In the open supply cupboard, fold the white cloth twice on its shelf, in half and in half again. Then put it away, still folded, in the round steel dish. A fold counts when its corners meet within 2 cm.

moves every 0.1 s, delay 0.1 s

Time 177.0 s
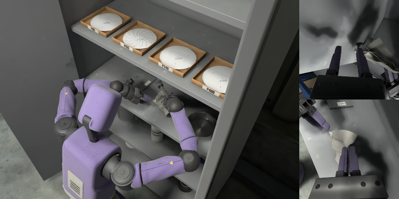C549 R521747470487558580576454545003e535732377 L501770483582558501558418501030e405742479

hold
hold
R498499500500497499500 L494499499507503500536
R497499501500495498500 L490499499513506500500
R496500502500494498500 L489498500515507501500
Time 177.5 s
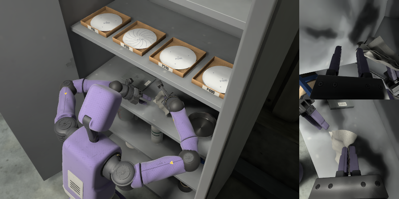C549 R520747470485558580575453548003e535732378 L499770483582558502558419493030e404742479

R497500502500494499500 L489498500515508502500
R497499501501494499500 L489498499515509502500
R497499501501494498500 L490497498514509502500
R497499501500493498500 L491497498514508502500
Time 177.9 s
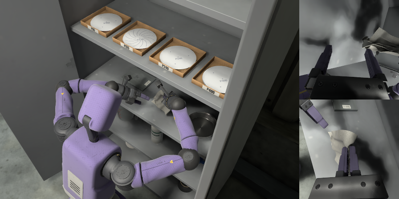C549 R519747472479558579569452554003e535733379 L494770484581559505557425467066e400741478

R497499501500494499500 L491497498514509501500
R497499501501494499500 L491497498514509501500
R497499501501494498500 L492497497514509501500
R497500501501494498500 L493497497514509500500
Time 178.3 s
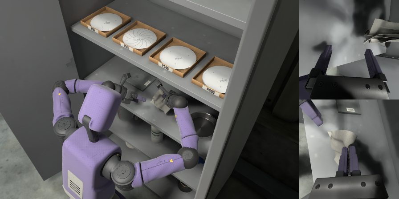C549 R518747473473558576562450560003e535734381 L490768483581559507552435444066e396740477

R497500501501494498500 L493497497514510500500
R497499501501494499500 L493497496514510500500
R497499501501494499500 L493496496514509500500
R497499501500494498500 L494495496514509499500
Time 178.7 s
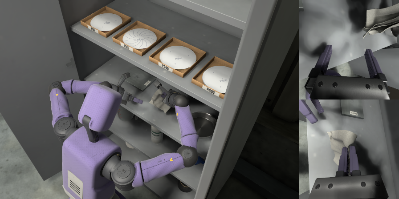C549 R517747474467558574555448565003e534735384 L487767482582557508542450425066e392740476

R497500501500493498500 L494496496514510499500
R497500501501494499500 L494496496514509499500
R497499501501494499500 L494495495514509498500
R497499501501494498500 L494495494514509497500
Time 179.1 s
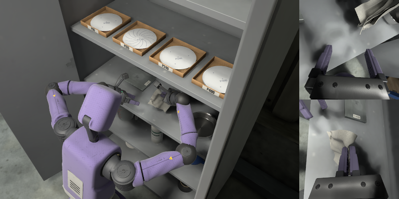C549 R516747475461559571547446570003e534736387 L485766481584554508530467410066e389741474

R497499501501494499500 L495495493514508496500
R498499501501494499500 L496495491514508495500
R497499501501494499500 L497495489514507495500
R497500501502494499500 L500494486513506494500
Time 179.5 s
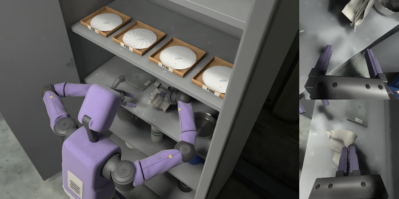C549 R515747476456559568539444573003e533736389 L483764478588546508516487402066e385741472

R497500500502494499500 L503494484512505493500
R498499499 L503496488508503495500
R499499499500499499500
hold
